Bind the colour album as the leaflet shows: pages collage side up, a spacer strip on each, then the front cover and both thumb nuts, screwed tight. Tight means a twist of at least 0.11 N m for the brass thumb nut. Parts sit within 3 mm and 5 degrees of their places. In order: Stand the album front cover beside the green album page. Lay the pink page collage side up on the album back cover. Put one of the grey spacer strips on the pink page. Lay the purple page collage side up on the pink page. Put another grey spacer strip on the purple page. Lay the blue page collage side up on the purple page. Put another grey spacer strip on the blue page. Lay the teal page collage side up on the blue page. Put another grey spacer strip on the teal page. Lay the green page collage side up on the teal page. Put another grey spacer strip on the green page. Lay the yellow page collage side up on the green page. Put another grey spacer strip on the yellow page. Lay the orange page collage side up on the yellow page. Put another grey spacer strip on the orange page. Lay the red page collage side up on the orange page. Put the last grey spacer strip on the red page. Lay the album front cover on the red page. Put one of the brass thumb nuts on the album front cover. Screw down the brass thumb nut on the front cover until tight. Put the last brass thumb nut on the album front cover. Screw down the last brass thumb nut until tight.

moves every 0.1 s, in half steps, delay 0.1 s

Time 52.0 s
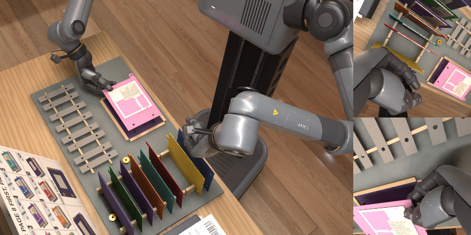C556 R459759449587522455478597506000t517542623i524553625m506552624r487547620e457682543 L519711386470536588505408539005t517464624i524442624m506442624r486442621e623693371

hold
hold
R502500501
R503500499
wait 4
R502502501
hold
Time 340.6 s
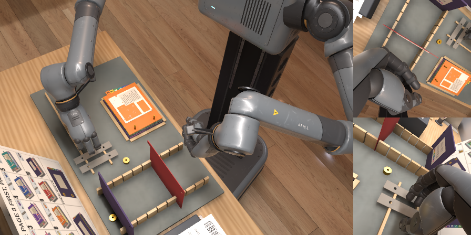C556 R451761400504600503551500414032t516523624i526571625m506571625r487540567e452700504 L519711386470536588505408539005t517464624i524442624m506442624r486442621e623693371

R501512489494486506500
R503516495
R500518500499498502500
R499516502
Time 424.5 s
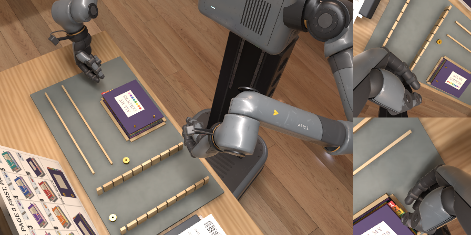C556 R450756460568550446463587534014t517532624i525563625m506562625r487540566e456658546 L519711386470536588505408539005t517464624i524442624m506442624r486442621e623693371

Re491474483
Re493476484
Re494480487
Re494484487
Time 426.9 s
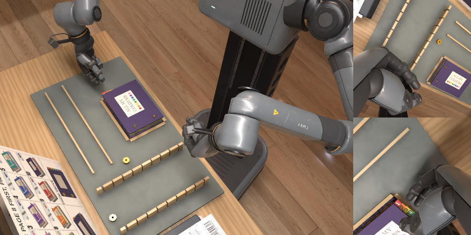C556 R451754455561555443470583547031t517523624i526571625m506570625r487540566e450644533 L519711386470536588505408539005t517464624i524442624m506442624r486442621e623693371

R511490465519528499500
R512490463519528499500
R512488463522528498500
R512488463522528498500
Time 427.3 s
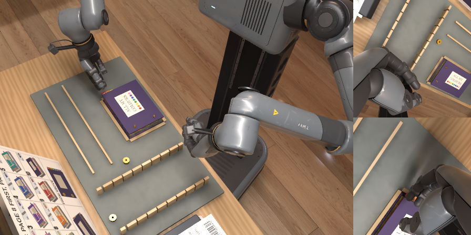C556 R453753447548563439482575564031t517523624i526571625m506571625r487540566e448644527 L519711386470536588505408539005t517464624i524442624m506442624r486442621e623693371

R512488463519528499500
R513492466517526498500e488486447
R513494473515520497500e493462432
R521498475512514495500e504430396
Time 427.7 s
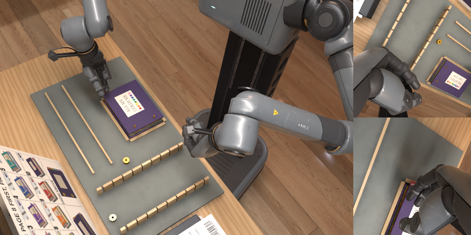C556 R456751439536572441499564577031t517523624i526571625m506571625r487540566e445640514 L519711386470536588505408539005t517464624i524442624m506442624r486442621e623693371

R507494479513516498500e521404369
R493488475517524503500e534416375
R498488467520528502500e541440383
R511494465521528500500e544462385
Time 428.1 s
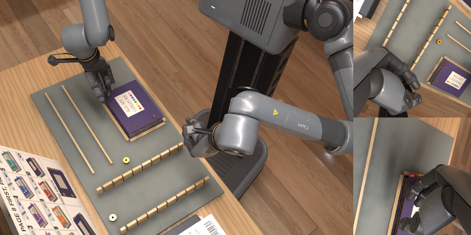C556 R457750434529577443509557582031t517523624i526571625m506571625r487540566e448626493 L519711386470536588505408539005t517464624i524442624m506442624r486442621e623693371

R515498460521526500500e546476390
R518506460521526496500e546494399
R519508462519524495500e540506417
R514504476511514497500e523506456
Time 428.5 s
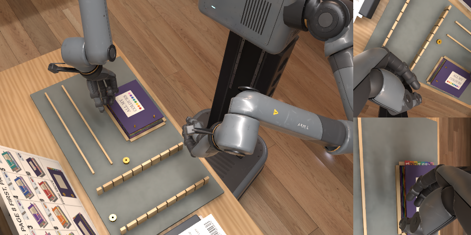C556 R459750425518586452529542586031t517523624i526571625m506571625r487540566e460621466 L519711386470536588505408539005t517464624i524442624m506442624r486442621e623693371

Re507502488
hold
hold
hold
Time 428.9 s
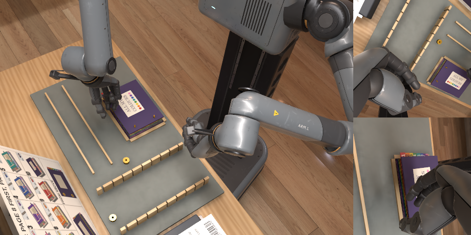C556 R461750423517587454533539586031t517523624i526571625m506571625r487540566e461621464 L519711386470536588505408539005t517464624i524442624m506442624r486442621e623693371

hold
R501500498497496501500
R500500500494492503500
R499498502488484505500e493494517
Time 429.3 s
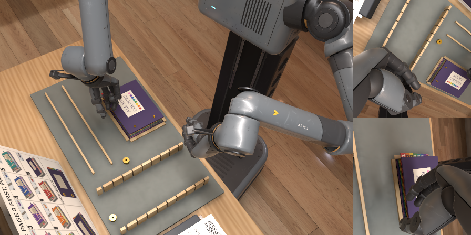C556 R461750423517587453532540586031t517523624i526571625m506571625r487540566e461621464 L519711386470536588505408539005t517464624i524442624m506442624r486442621e623693371

R501496503483478506500e486494529
R501496503480474507500e485494535
R499496502480474507500e484496537
R500496500480474507500e480500539
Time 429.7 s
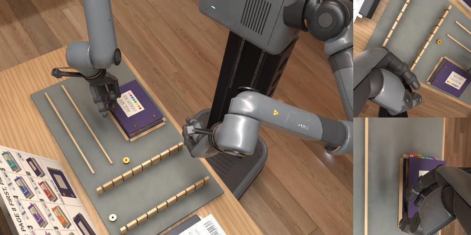C556 R461750423521582447517551585031t517523624i526571625m506571625r487540566e459620470 L519711386470536588505408539005t517464624i524442624m506442624r486442621e623693371

R501498498479472509500e478504543
R500498500479472509500e478508547
R499498502478474506500e477512549
R499498502478474506500e476514551
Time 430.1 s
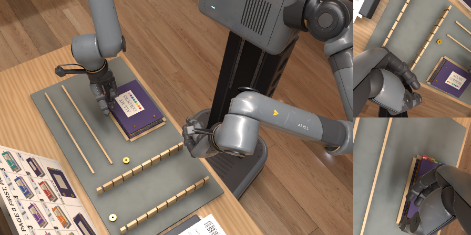C556 R461749423529575440497563577031t517523624i526571625m506571625r487540566e454621479 L519712386470536588505408539005t517464624i524442624m506442624r486442621e623693371

R499498502478472506500e478518552
R497496501480472507500e478522554
R499498502479474509500e481524554
R498496499478474511500e486522549
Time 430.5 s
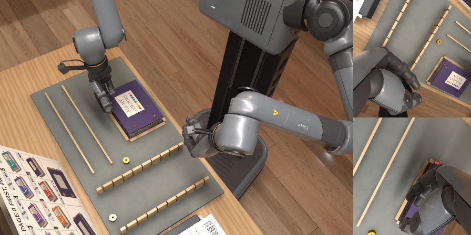C556 R461748423539566436476575562031t517523624i526571625m506571625r487540566e449626493 L519711386470536588505408539005t517464624i524442624m506442624r486442621e623693371

R505500498481474510500e484530548
R526506491485478506500e474566566
R515504494489488507500e475596594
R486494504490496513500e487582592
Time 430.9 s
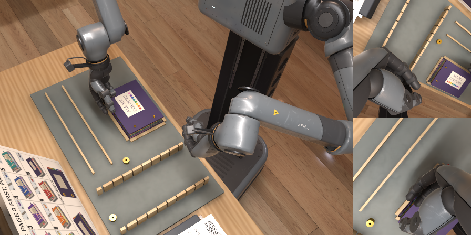C556 R464748422547560435463580548031t517523624i526571625m506571625r487540566e445633502 L519711386470536588505408539005t517464624i524442624m506442624r486442621e623693371

R481492505492496514500e499546559
R495496502491492511500e501528531
R505500496489486515500e501534531
R504498493485480522500e502538533
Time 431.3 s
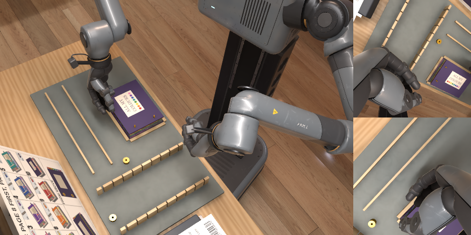C556 R462747422544561434452578540031t517523624i526571625m506571625r487540566e444647517 L519711386470536588505408539005t517464624i524442624m506442624r486442621e623693371

R503498495484480523500e503536531
R502496497483480522500e505530528
R504498498483480522500e506530526
R505498496483478522500e505522524
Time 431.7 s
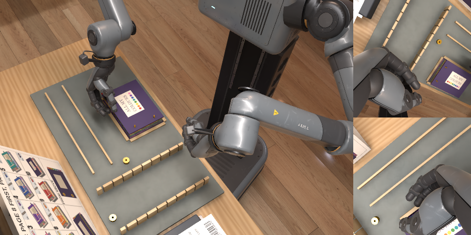C556 R463747421544561434436573524031t517523624i526571625m506571625r487540566e444653522 L519711386470536588505408539005t517464624i524442624m506442624r486442621e623693371

R505498496483478522500e506522522
R503498495483480522500e506524522
R503498495484480523500e506526517
R503498495484480523500e506526517
